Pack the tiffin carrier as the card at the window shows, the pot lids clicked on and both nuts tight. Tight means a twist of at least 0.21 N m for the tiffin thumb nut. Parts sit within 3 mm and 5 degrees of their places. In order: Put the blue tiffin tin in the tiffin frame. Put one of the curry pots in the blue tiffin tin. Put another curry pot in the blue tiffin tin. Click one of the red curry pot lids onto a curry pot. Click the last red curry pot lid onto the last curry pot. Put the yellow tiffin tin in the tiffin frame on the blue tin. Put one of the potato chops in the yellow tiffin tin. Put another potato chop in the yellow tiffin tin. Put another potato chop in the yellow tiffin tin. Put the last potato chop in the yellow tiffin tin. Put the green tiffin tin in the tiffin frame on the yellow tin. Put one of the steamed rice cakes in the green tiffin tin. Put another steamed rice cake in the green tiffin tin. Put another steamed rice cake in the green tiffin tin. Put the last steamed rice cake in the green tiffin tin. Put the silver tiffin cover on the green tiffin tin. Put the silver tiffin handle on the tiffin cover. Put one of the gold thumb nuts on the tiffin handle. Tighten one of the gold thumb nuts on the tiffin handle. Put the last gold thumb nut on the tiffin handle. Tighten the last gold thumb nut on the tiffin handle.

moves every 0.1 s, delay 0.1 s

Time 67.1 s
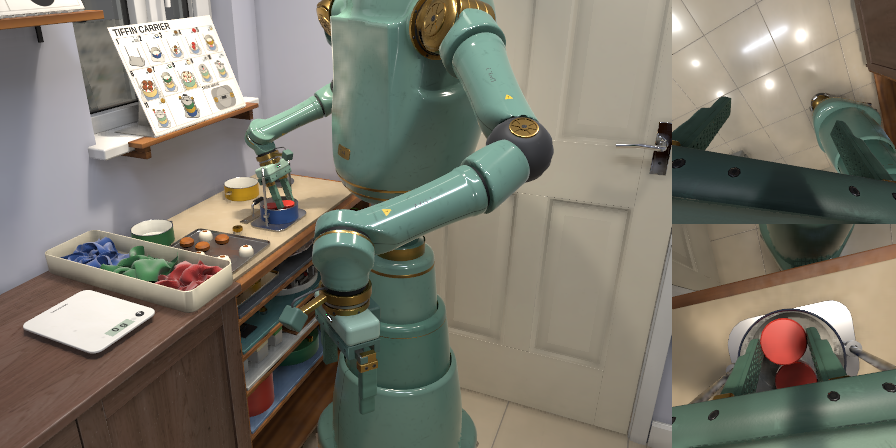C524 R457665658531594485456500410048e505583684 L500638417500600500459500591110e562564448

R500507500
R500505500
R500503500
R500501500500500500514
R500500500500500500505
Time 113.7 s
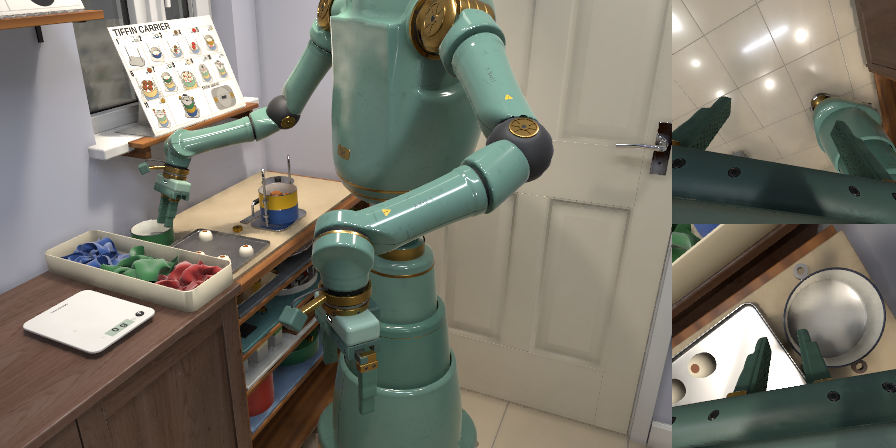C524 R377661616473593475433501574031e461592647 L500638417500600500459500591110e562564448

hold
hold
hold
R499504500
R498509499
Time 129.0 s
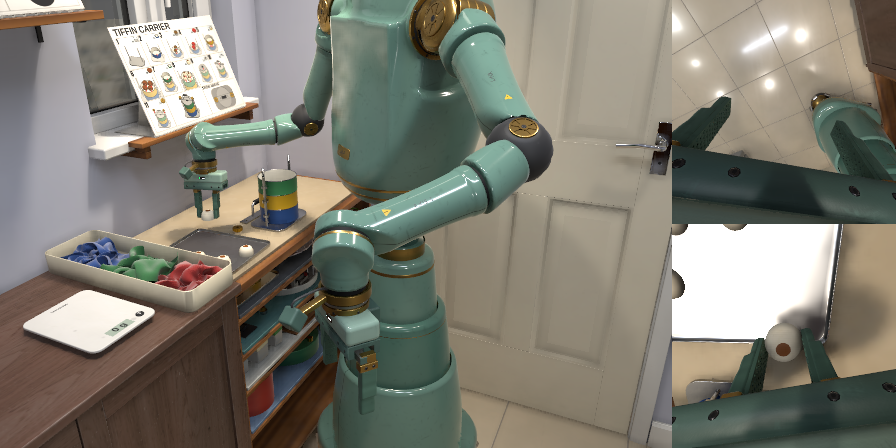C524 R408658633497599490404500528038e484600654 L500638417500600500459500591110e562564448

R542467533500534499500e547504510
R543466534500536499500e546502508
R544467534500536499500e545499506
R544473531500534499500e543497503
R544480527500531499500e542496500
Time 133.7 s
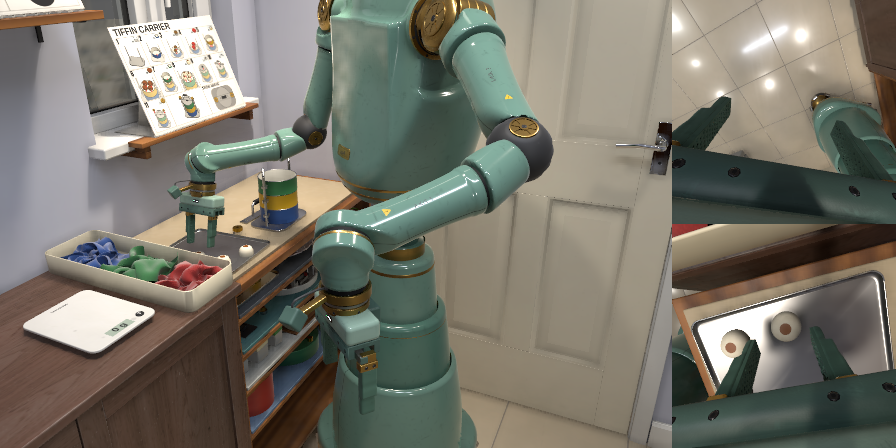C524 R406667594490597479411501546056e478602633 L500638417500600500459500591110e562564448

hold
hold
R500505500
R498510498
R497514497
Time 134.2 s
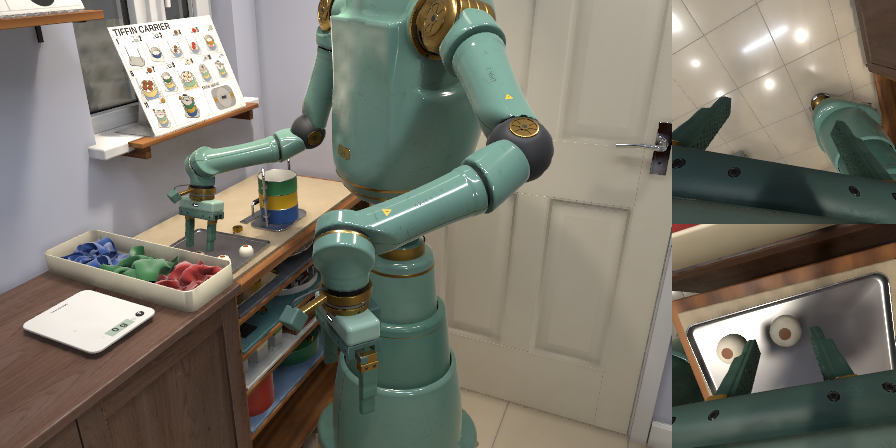C524 R406670594490597479411501546056e477602632 L500638417500600500459500591110e562564448

R497515496
R498513497
R498508498
hold
hold
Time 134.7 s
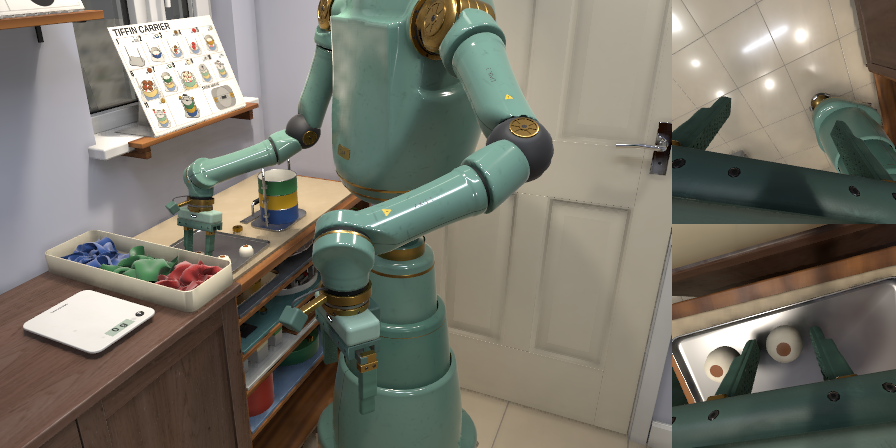C524 R404675592489597479411501546056e475601630 L500638417500600500459500591110e562564448

hold
hold
R500500500500500500479
hold
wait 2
R500496500
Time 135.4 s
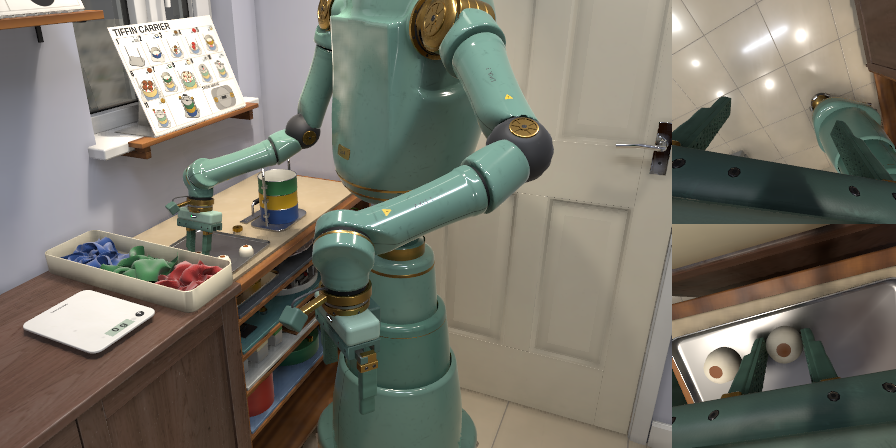C524 R404676592489597479411500546038e475601630 L500638417500600500459500591110e562564448

R500490500
R500482501
R500476502
R499476502
R499483501
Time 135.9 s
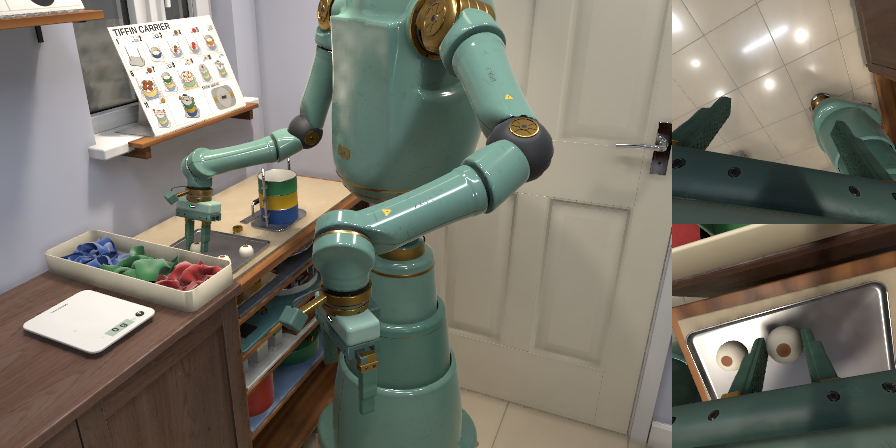C524 R404667593489597479411500546038e476602631 L500638417500600500459500591110e562564448

R500491499
hold
hold
hold
R506497505500498500500
R513494511500495500500
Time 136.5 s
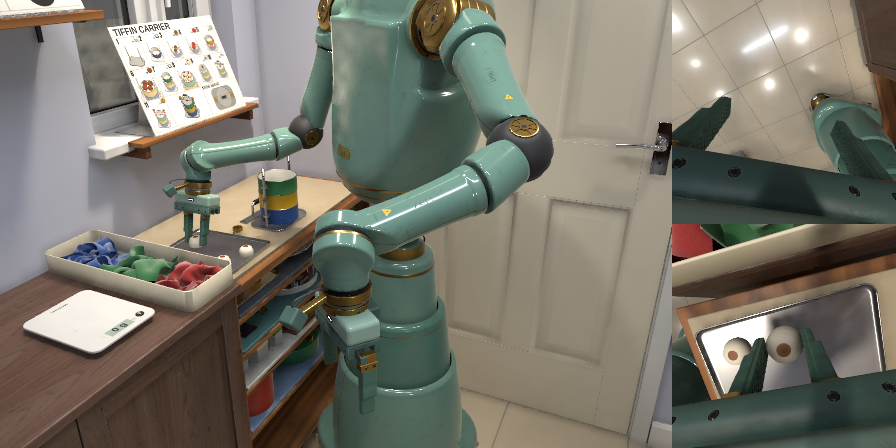C524 R404664592490597479411501546038e477602632 L500638417500600500459500591110e562564448

R525489521500491500500e525505520
R536483530499488500500e534505529
R545478537500486500500e540501538
R549475540500484500500e541496543
R549475539500484499500e539491544
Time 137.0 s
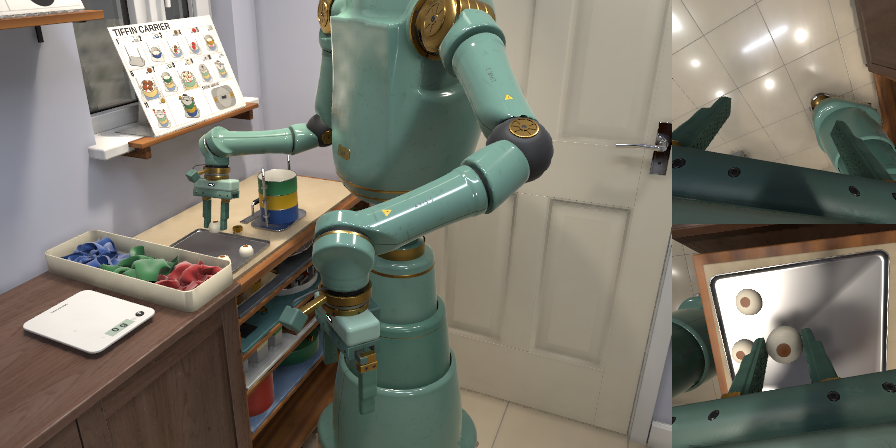C524 R418657605492597477405500531038e490604644 L500638417500600500459500591110e562564448

R546476537500484499500e535486543
R544475537500483499500e533481542
R544473538500483499500e533476542
R545473539500483499500e535471541
R544474542500483499500e536467538
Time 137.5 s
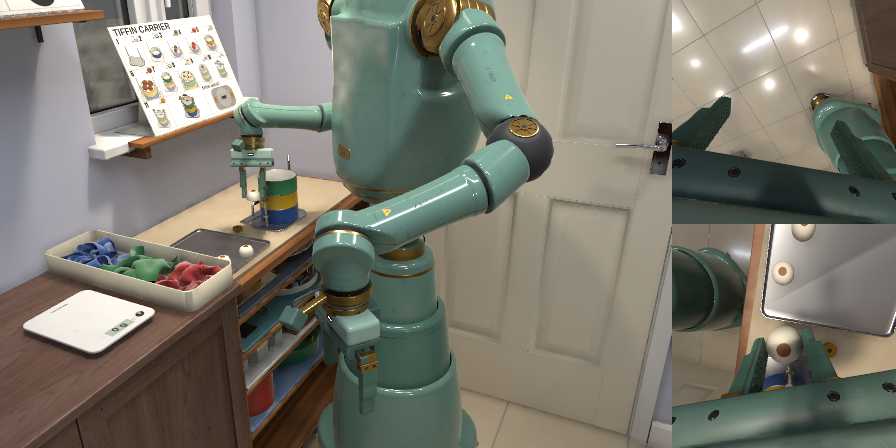C524 R441644625499597476400499502038e508596667 L500638417500600500459500591110e562564448

R536478545500483499500e531468532
R525486546500483499500e523472524
R510498541500486499500e510483514
R499508533500490499500e500494506
R496513519500494499500e496502500
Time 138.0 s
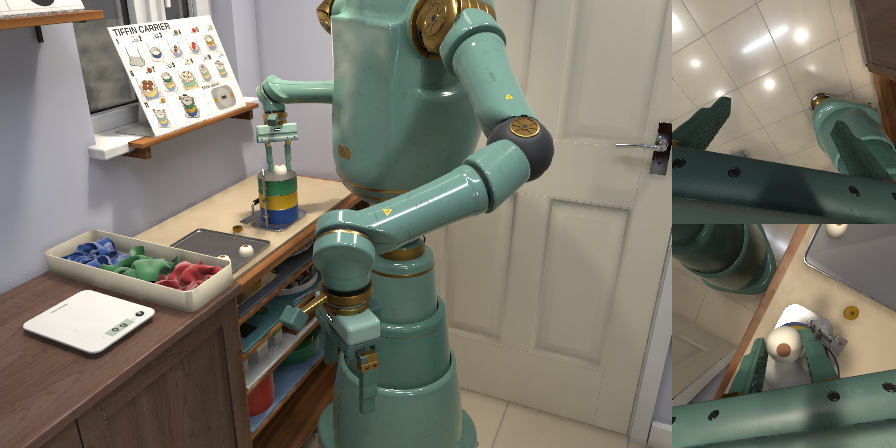C524 R456635649507597477404500472038e522582682 L501638417500600500459500591110e562564448

R498512508e498505496
R500507501
hold
R500500500
hold
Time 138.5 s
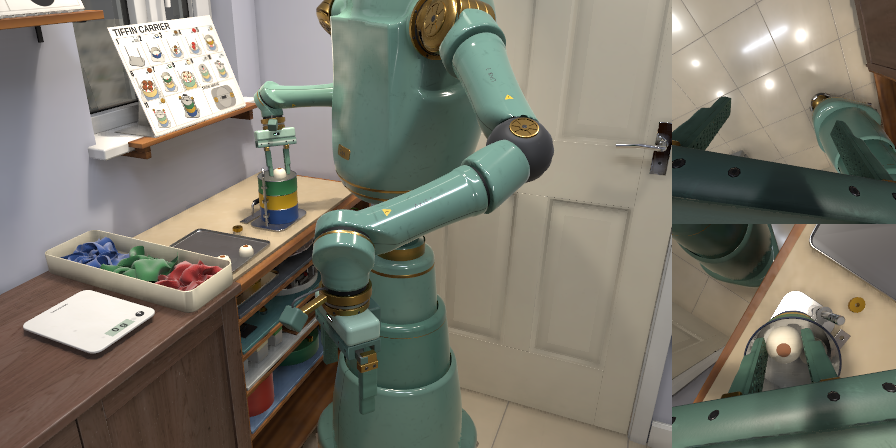C524 R455639652508597477405500468038e521583680 L500638417500600500459500591110e562564448

R500501500
R500506500
R499513500
R499519500
R500523500
R500519500
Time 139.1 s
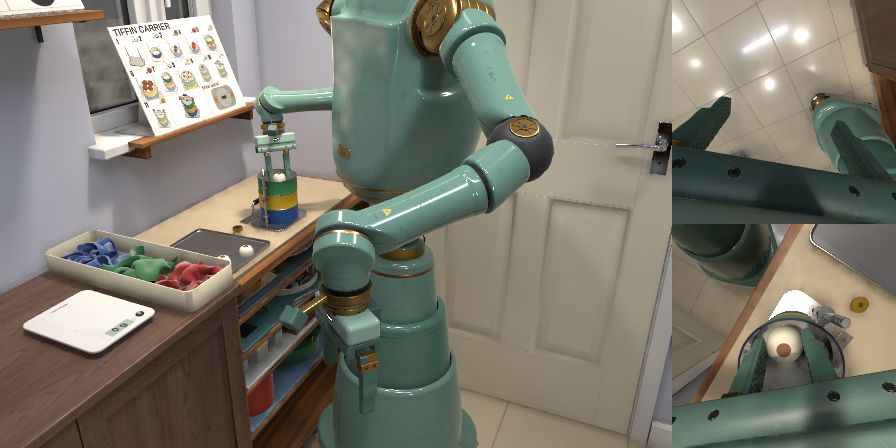C524 R454646652508597477405501469038e521586677 L500638417500600500459500591110e562564448

R500512500e501507490
R500506500
R500502501500500500505
hold
hold
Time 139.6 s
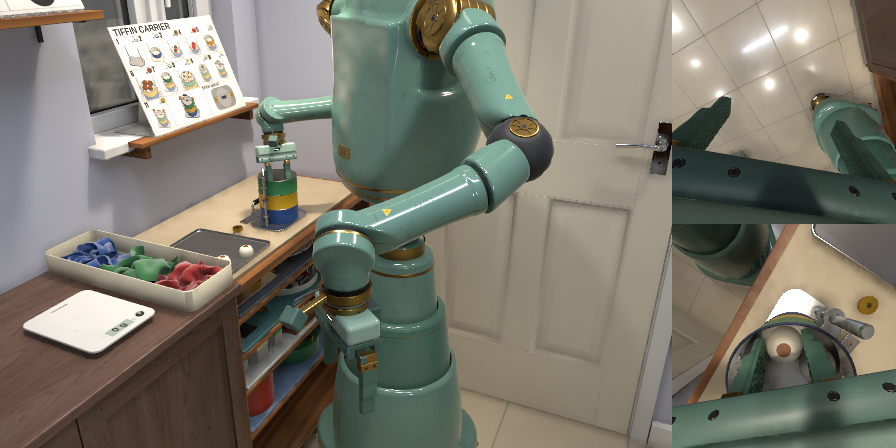C524 R454650653508597477405501468043e521588674 L500638417500600500459500591110e562564448

hold
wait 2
R499493501
R499485503
R499476505
R501472505
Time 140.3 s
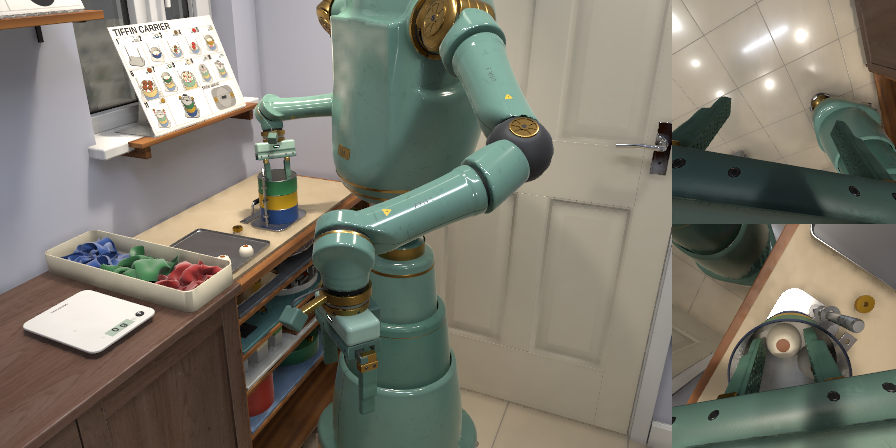C524 R454646653508597477405500468043e521585678 L500638417500600500459500591110e562564448

R507476495500501500500e506490509
R513485481500502500500e511497499
R512496466500503500500e507506491
R503506456500504500513e498514485
R488513451499505500500e482522481
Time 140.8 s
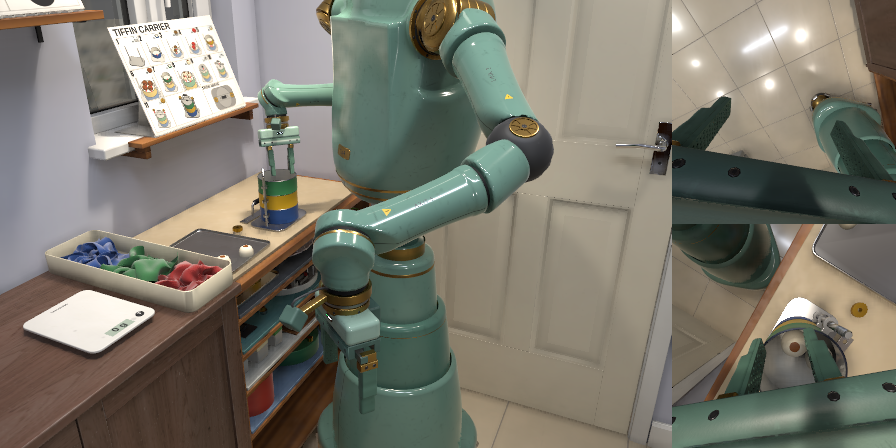C524 R458639645507597478404500472044e523585677 L501638417500600500459500591110e562564448

R475516450499505500500e469527477
R468518452499506500500e463529471
R466519453500506500500e463527466
R464520455500506500500e464523463
R463520456500506501500e465520460
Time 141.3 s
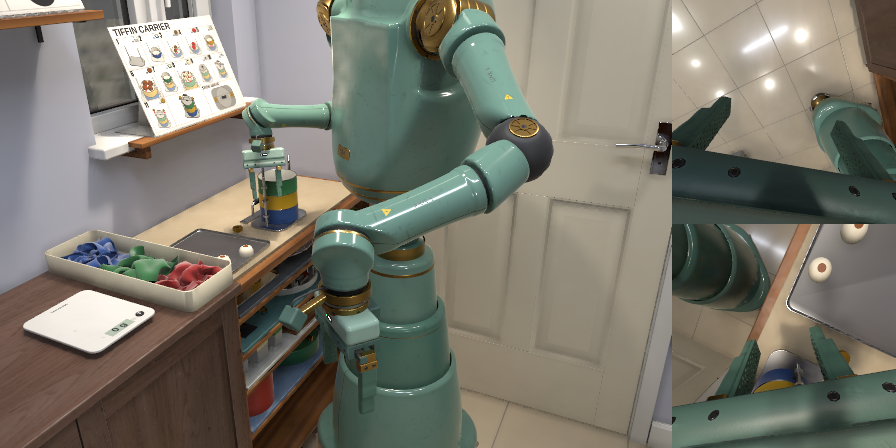C524 R445648619505597477402501481056e506599661 L500638417500600500459500591110e562564448

R461520456500506501500e465516459
R462520456500506501500e465512459
R464520458499506500500e468507461
R470520462499506501500
R478522470500504501500
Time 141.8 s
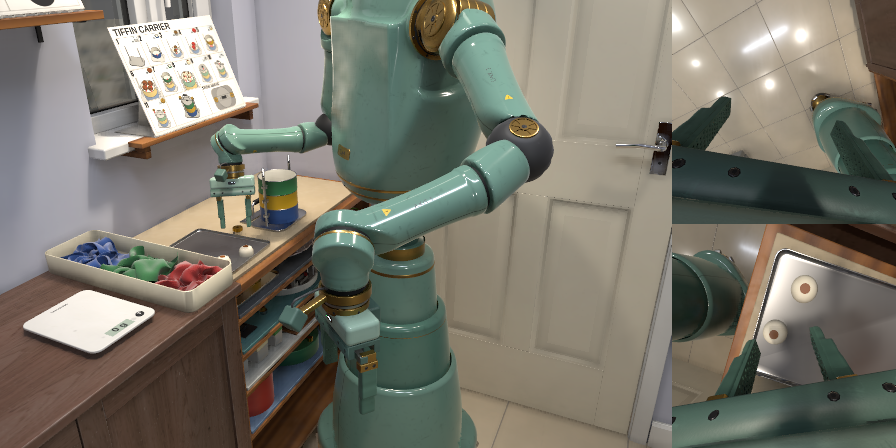C524 R426659596503597476400501492056e489604640 L500638417500600500459500591110e562564448

R485523479500503501500
R493519489
R498513495
R500507499
R500502500
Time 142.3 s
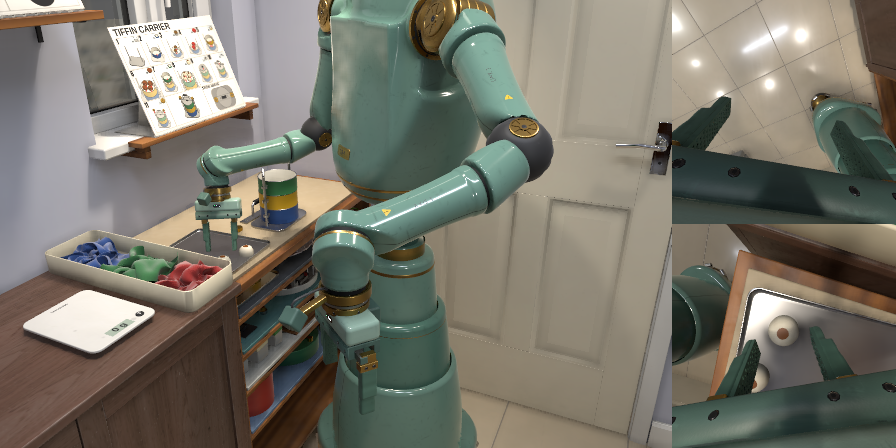C524 R421668588502597476400501495056e484604634 L500638417500600500459500591110e562564448

hold
hold
R501504500
R501509499
R501514497
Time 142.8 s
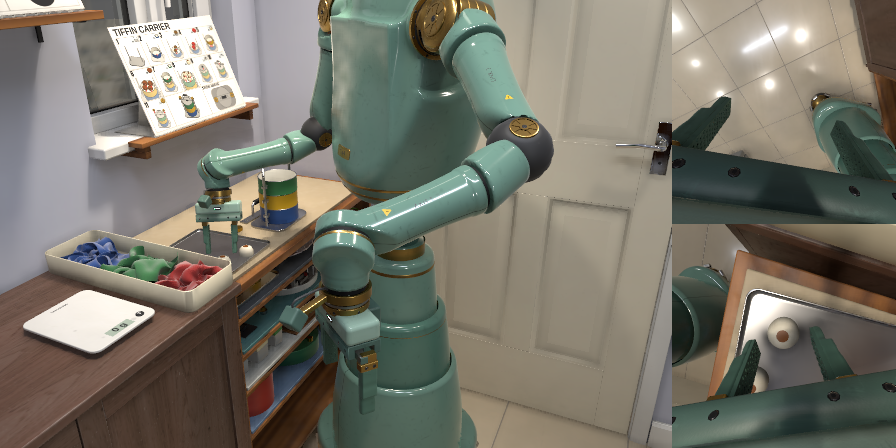C524 R421669587501597476400500496056e484604634 L500638417500600500459500591110e562564448

R501516497
R501514497
R501509498
hold
hold
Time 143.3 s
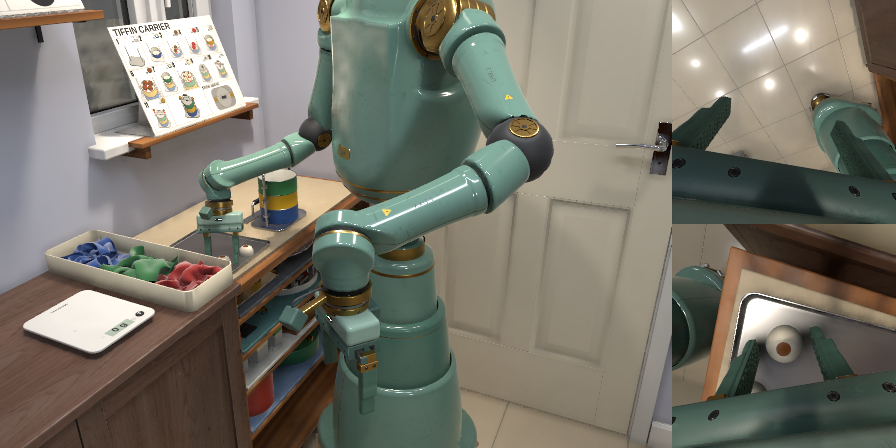C524 R422676586501597476400500496056e483604633 L500638417500600500459500591110e562564448

hold
R500500500500500500479
hold
hold
hold
R500498501
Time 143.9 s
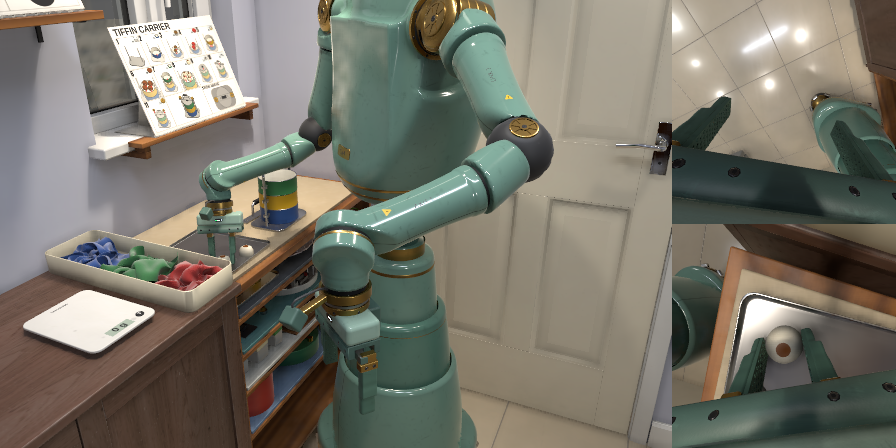C524 R422676586501597476400500496038e483604632 L500638417500600500459500591110e562564448

R500493501
R501486501
R501479501
R501474501
R500478500
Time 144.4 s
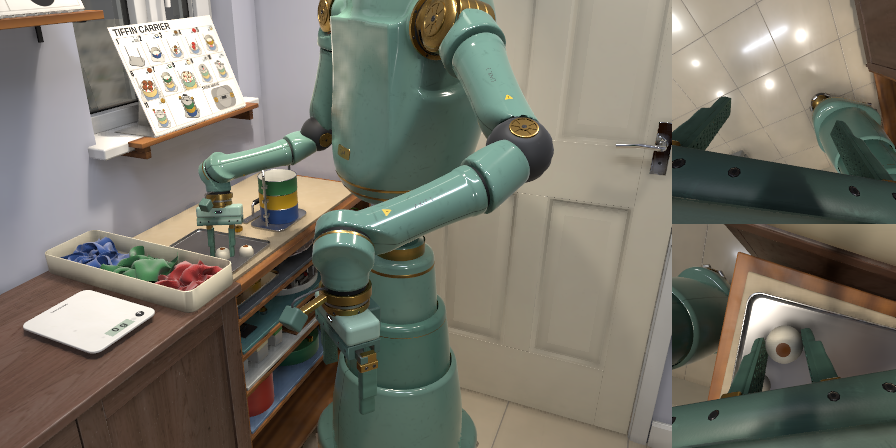C524 R422669586501597476400500496038e484604634 L500638417500600500459500591110e562564448

R500486500
R500494500
hold
hold
R503497505500496500500
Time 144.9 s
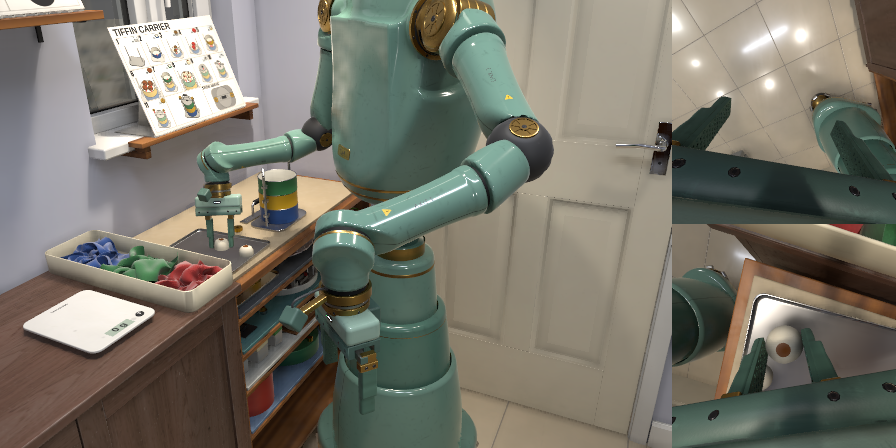C524 R422664586501597476400500496038e485604634 L500638417500600500459500591110e562564448

R507493511500490500500e505500508
R515486523500483500500
R521480533500476500500
R525477541500471499500
R527477544500467499500
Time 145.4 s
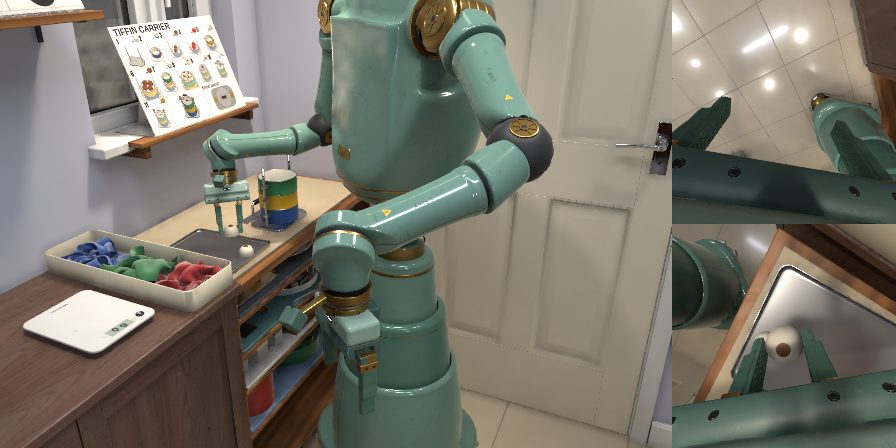C524 R430656599508597478407499463038e489603647 L500638417500600500459500591110e562564448

R528477546500465499500e508486545
R528478546500465499500e508482545
R529478546500465499500e509479545
R530478547501465499500e511475544
R529478548501465499500e513473542
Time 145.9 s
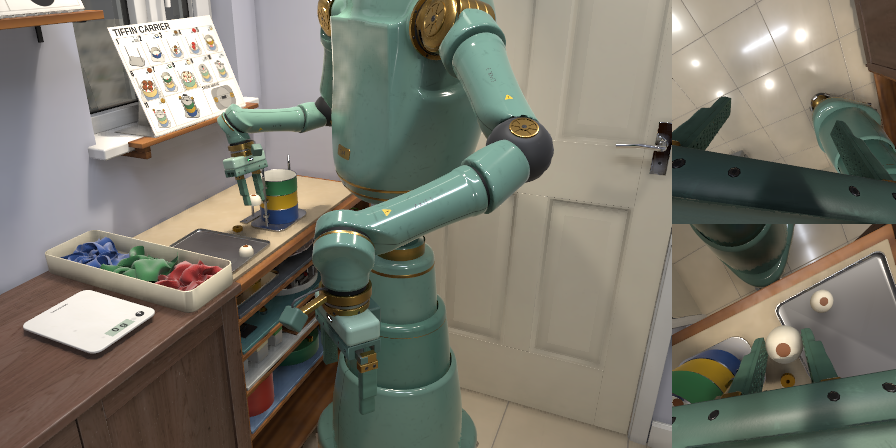C524 R443645623519597487446500416038e493593671 L500638417500600500459500591110e562564448

R527480549500466499500e516472538
R525482552500465499500e520472534
R523484553500465499500e523474527
R522488551501467499500e527480518
R520493548501470499500
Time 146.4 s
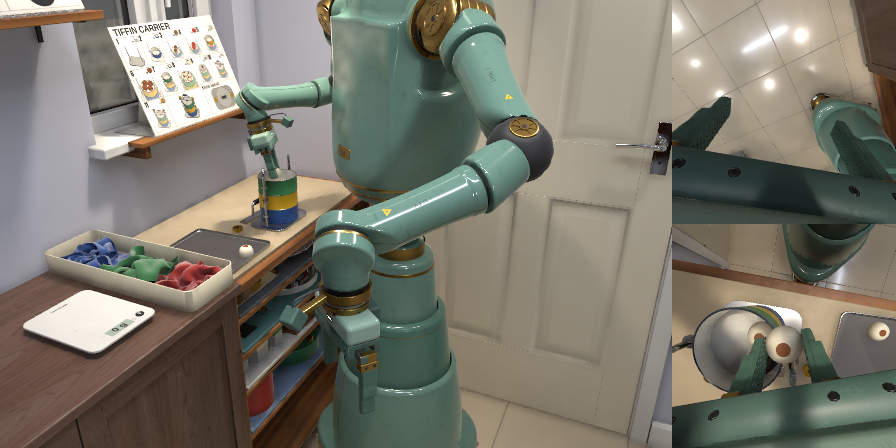C524 R454636647523597499499499400038e502582684 L500638417500600500459500591110e562564448

R515501539501476499500
R511508530501482500500
R507511517501489500500
R504511507
hold
